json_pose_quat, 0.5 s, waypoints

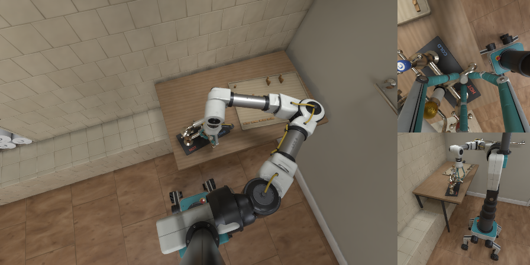R 374 -179 894, 0 0 -100, -60 80 0, 25, tips 0 -19 200, 17 10 200, -17 10 200. Base. Camera 83 -25 1816, 34 -10 -93, -30 -95 0
{"arm": {"position": [0.374, -0.179, 0.894], "rotation": [0.000, 0.319, -0.948, 0.002], "gripper": 0.025, "thumb": [0.000, -0.019, 0.200], "index": [0.017, 0.010, 0.200], "middle": [-0.017, 0.010, 0.200]}, "base": [0.000, 0.000, 0.000]}

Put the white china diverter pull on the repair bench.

{"arm": {"position": [0.374, -0.179, 0.895], "gripper": 0.004, "thumb": [0.000, -0.008, 0.196], "index": [0.004, 0.002, 0.195], "middle": [-0.003, 0.002, 0.195]}}
